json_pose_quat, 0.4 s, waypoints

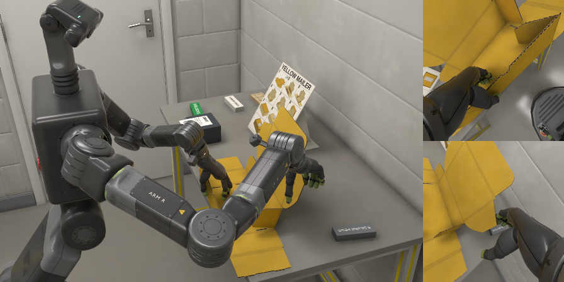R 547 -219 994, 1 0 -100, 84 54 1, 80, tips 15 -1 124, 21 94 125, 4 95 125, -12 95 122, -28 96 107. L 373 59 829, -23 7 -97, -93 29 24, 44, tips 17 -38 123, 20 -97 126, 2 -96 125, -12 -98 121, -28 -97 106. Base. Camera 20 -1186 1802, 24 82 -51, 95 -30 -3
{"right": {"position": [0.547, -0.219, 0.994], "rotation": [0.003, 0.480, 0.877, 0.001], "gripper": 0.080, "thumb": [0.015, -0.001, 0.124], "index": [0.021, 0.094, 0.125], "middle": [0.004, 0.095, 0.125], "ring": [-0.012, 0.095, 0.122], "little": [-0.028, 0.096, 0.107]}, "left": {"position": [0.373, 0.059, 0.829], "rotation": [0.071, 0.589, -0.799, -0.095], "gripper": 0.044, "thumb": [0.017, -0.038, 0.123], "index": [0.020, -0.097, 0.126], "middle": [0.002, -0.096, 0.125], "ring": [-0.012, -0.098, 0.121], "little": [-0.028, -0.097, 0.106]}, "base": [0.000, 0.000, 0.000]}

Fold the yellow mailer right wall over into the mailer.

{"right": {"position": [0.503, -0.218, 1.006], "rotation": [0.001, 0.438, 0.899, -0.002], "thumb": [0.015, -0.001, 0.125], "middle": [0.004, 0.095, 0.126]}, "left": {"position": [0.369, 0.060, 0.820], "rotation": [0.082, 0.586, -0.799, -0.111], "gripper": 0.029, "thumb": [0.016, -0.042, 0.122], "index": [0.021, -0.097, 0.126], "middle": [0.003, -0.097, 0.125]}}
